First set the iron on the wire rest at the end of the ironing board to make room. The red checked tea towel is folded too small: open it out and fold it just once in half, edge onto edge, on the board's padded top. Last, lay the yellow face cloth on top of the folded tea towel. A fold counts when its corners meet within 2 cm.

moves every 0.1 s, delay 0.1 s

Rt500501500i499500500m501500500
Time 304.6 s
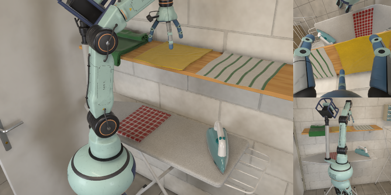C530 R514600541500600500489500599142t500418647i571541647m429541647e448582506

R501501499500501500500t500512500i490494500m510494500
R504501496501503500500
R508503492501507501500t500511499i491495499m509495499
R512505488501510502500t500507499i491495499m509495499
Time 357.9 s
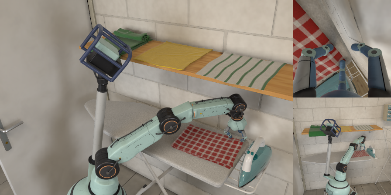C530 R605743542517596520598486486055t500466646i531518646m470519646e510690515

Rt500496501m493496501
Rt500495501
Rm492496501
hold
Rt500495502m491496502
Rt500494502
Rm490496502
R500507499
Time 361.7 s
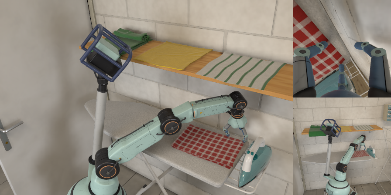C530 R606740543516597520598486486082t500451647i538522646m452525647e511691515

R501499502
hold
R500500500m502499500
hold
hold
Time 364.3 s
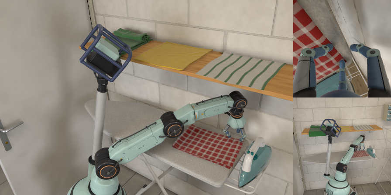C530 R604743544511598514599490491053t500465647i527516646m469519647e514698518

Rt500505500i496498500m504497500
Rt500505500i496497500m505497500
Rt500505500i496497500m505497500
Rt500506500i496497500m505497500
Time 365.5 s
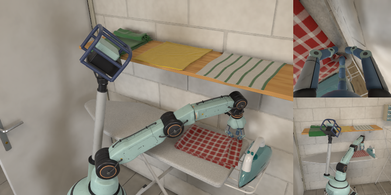C530 R605744544511598514599490491022t500480647i514508647m483510646e514698518

Rt500506500i496497500m504497500
Rt500506500i495498500m504497500
Rt500506500i495498500m504497500
Rt500506499i495498500m504497500
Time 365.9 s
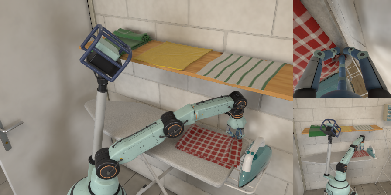C530 R605744544512598514599490491011t500486647i510505647m486508647e514698518

Rt500506499i495497500m504497500
Rt500506500i495497500m505497500
Rt500505500i495497500m505497500
Rt500507499i495496499m505496499
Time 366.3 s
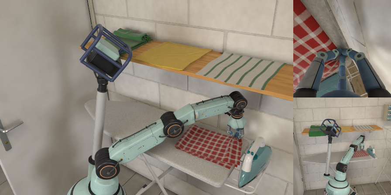C530 R605743544512598514599489491003t500491648i505504648m490506647e514698518

Rt500508499m506496499
Rt500509498m507495499
Rt500510495i489493494m510494495
Rt500524485i473483478m526484480
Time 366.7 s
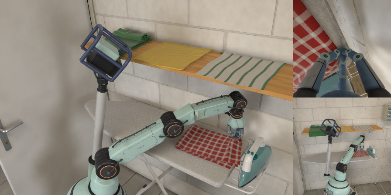C530 R605743544512598514599489491000t500493650i505504649m492506649e514698518

Rt500534474i462477461m537477463
Rt500537471i460475455m539475458
Ri461475455
hold
Rm539476459
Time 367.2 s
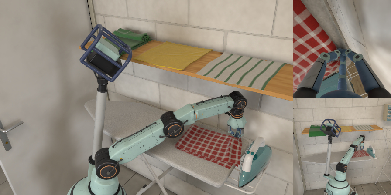C530 R605743544512598514599489491000t500495648i502504648m493506648e514698518

R500502499
hold
R499502499
hold
R499502499
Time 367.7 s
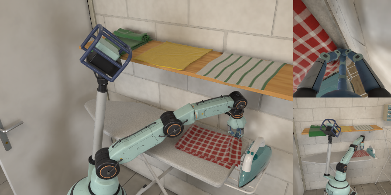C530 R605743543512598514599489491000t500495648i503504648m493506648e513697518

hold
R500502499
R500502499
R499503499t500535472
R499503499
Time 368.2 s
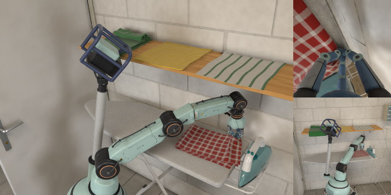C530 R604743543512598514599489491000t500495648i503504648m493505647e513696518

hold
R500503499
hold
R500503499
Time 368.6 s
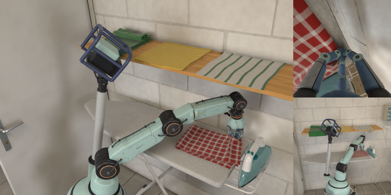C530 R604743543512598514599489491000t500495648i503504648m494504647e512695517

R500503499
hold
R499503498
hold
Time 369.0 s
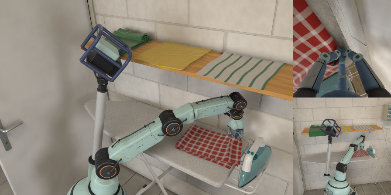C530 R604744542512598514599489491000t500495648i503504648m494504647e512695517

Rm538478460
R500503499
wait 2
R500502499
R500500499
R499498499
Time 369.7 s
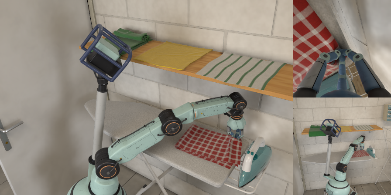C530 R604744542512598514599489491000t500495648i503504648m494504647e512694517

R498495500501500500500
R497491499502500499500
R496489498502500499500
R496489499502500498500
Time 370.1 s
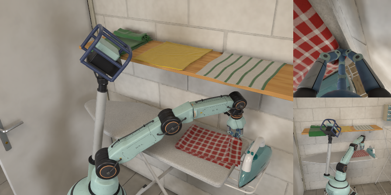C530 R603742542512598516599489491000t500495648i503504648m493503647e511692516

R496491499502500498500
R497493499502500499500
R499496499
R500499499
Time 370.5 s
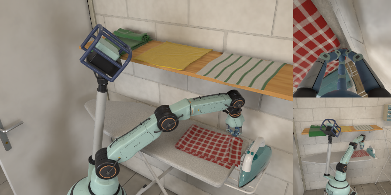C530 R601737541515597519599487491000t500495648i502504648m493503647e507686515

hold
Rt500500499i501498499m501500500
Ri502499499
R500500500500500499500t500500498i501499498m501500499
Rt500508495i491494493m509495494
